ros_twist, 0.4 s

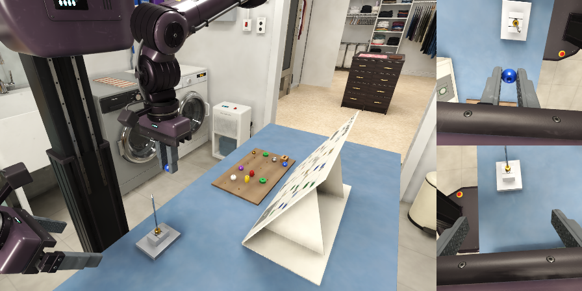R 326 -225 161, 0 67 -74, 100 0 0, 110. L 337 -3 210, 0 0 -100, -100 0 0, 19. Base. Camera 704 -319 510, -52 72 -47, 81 58 0

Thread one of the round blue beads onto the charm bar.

right_twist: {linear: {x: 0.000, y: 0.000, z: 0.000}, angular: {x: 0.00, y: 0.00, z: 0.00}}
right_gripper: {position: 0.110}
left_twist: {linear: {x: -0.020, y: -0.108, z: -0.062}, angular: {x: 0.00, y: 0.00, z: 0.00}}
left_gripper: {position: 0.016}
cmd_vel: {linear: {x: 0.000, y: 0.000}, angular: {z: 0.000}}
